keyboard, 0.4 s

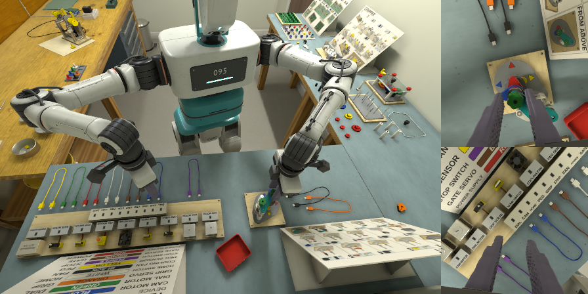R -205 587 261, 0 100 -1, -62 0 79, 36. L 202 643 280, 0 100 0, 3 0 -100, 33. Base. Camera 782, 2 81 59, 100 -2 0

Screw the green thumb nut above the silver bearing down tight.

L> q27 x33
